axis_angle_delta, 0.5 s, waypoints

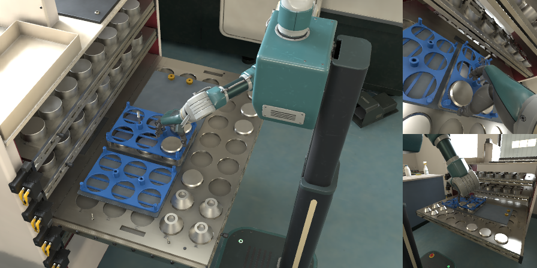R 407 -107 104, 1 0 -100, 97 -22 1, 86, tips 15 -4 124, 23 97 125, 6 97 125, -10 40 66, -22 40 59. Base. Camera -23 999 1394, 19 -66 -73, -96 -29 1

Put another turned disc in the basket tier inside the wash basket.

position: -2.0 -3.4 10.8; rotation: -0.02 0.00 -1.00 10.2; gripper: 8.5; thumb: 0.0 -0.1 0.0; index: 0.0 0.0 0.0; middle: 0.0 0.0 0.0; ring: 0.0 0.0 0.0; little: 0.0 0.0 0.0
base: 0.0 0.0 0.0
